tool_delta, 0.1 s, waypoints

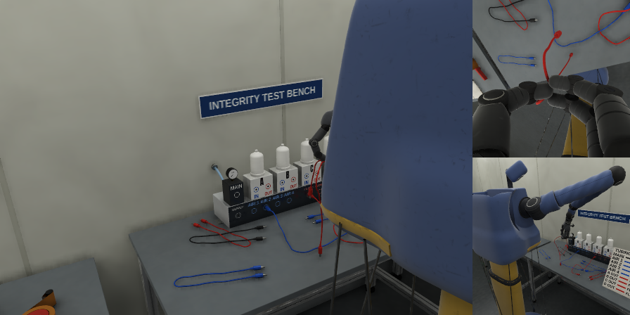R 271 446 1211, -34 93 -16, 94 34 -1, 0, tips 0 -9 160, 15 6 160, -15 5 161. Base. Camera 799, -2 32 95, 100 6 0

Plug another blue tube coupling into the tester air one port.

R468468534500500500500t500510493i500493496m500491494 B500500500
